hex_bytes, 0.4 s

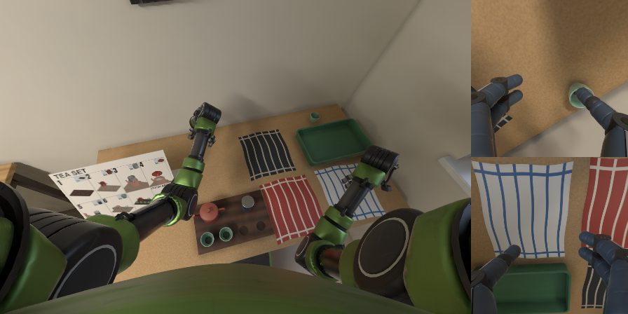R 499 712 281, 0 100 0, -96 0 -28, 77, tips 0 -48 145, 12 47 147, -12 47 147. L -163 772 526, 1 100 -1, -86 1 51, 71, tips 0 45 145, 12 -43 147, -12 -44 147. Base. Camera 1655, 0 88 48, 100 0 0

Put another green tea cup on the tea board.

7FC7FF80180080080062A800800800800800800800800800623A959DC7FC7F66FD6AF80080F8008007ED800800800800800800800
